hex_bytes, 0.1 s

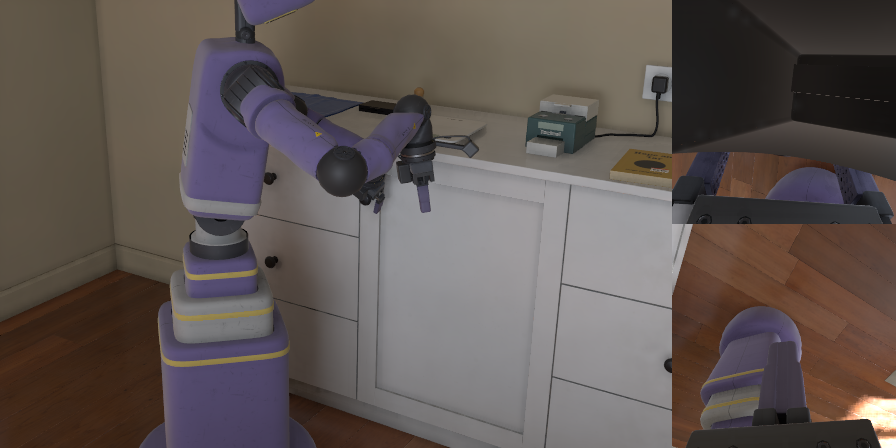R 169 547 1603, 17 99 -1, 9 -2 -100, 0. L 76 709 2120, -8 77 64, 75 47 -47, 68. Camera 1366, 0 34 94, 100 -1 0

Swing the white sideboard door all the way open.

800800800800800800FEB7F97FB7FD800800800000
